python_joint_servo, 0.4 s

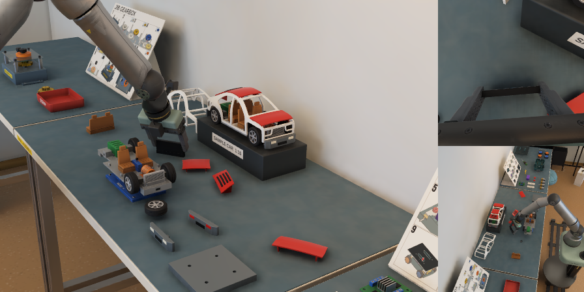R joints 9 38 0 106 50 24 -88, 622 -19 34, 37 26 -89, 57 -82 0, 83. Torso joints 525. Base. Camera -83 -1351 671, 50 77 -39, 84 -54 0
arm.servo_j([0.157, 0.660, 0.005, 1.855, 0.879, 0.414, -1.538])
arm.gripper.move(0.083)
torso.move(0.525)
base.move(0.000, 0.000, 0.000)

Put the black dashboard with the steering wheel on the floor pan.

arm.servo_j([0.115, 0.623, -0.048, 1.840, 0.830, 0.486, -1.449])
arm.gripper.move(0.073)
